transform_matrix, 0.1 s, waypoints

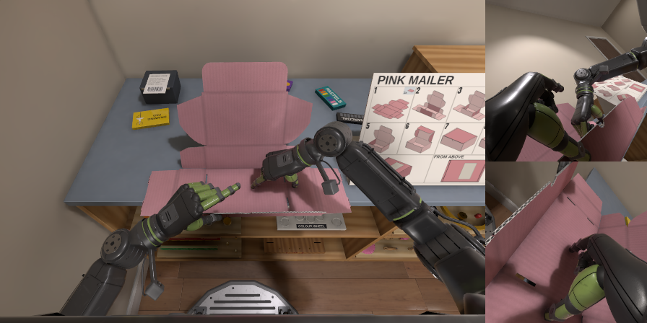R 416 -89 13, 9 0 -100, -2 100 -1, 70, tips 15 -11 123, 15 105 123, 6 43 74, -10 40 66, -21 39 60. L 313 36 117, 47 -79 -40, -15 37 -92, 75, tips 17 16 122, 15 -104 124, 6 -44 74, -10 -40 66, -21 -39 60. Base. Head 0 54. Camera 91 0 571, 59 0 -81, 0 -100 0
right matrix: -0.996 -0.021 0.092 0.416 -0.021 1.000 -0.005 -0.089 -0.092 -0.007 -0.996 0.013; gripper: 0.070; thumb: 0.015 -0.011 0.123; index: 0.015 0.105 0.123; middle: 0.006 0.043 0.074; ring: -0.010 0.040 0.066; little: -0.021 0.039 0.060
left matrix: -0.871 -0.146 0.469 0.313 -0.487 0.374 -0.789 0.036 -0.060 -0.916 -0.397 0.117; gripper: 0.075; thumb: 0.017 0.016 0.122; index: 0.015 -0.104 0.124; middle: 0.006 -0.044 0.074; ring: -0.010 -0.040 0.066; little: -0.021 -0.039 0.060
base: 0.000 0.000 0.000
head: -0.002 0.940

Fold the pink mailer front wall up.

right matrix: -0.996 -0.019 0.091 0.415 -0.023 0.999 -0.036 -0.093 -0.090 -0.038 -0.995 0.002; gripper: 0.056; thumb: 0.016 -0.008 0.123; index: 0.017 0.091 0.127; middle: 0.006 0.044 0.075; ring: -0.010 0.040 0.067
left matrix: -0.901 -0.099 0.423 0.342 -0.409 0.522 -0.749 0.028 -0.146 -0.847 -0.511 0.115; gripper: 0.055; thumb: 0.012 0.006 0.125; index: 0.015 -0.105 0.124; little: -0.020 -0.039 0.059
head: -0.005 0.939
